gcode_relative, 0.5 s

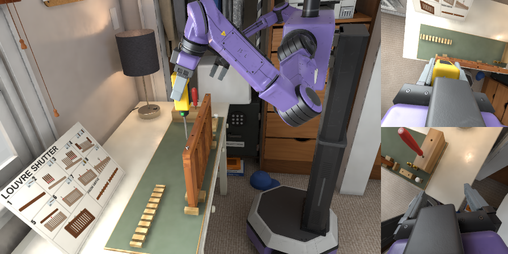R 532 -209 202, 32 50 -81, 76 -64 -9, 94. L 344 602 460, 39 8 -92, 22 -98 1, 46. Base. Camera 5 1208 746, 40 -77 -50, -91 -41 -9

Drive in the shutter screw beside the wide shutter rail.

T2 G91 G1 X-0.5 Y0.8 Z-3.2 A0.0 B0.0 C0.0 S36.1
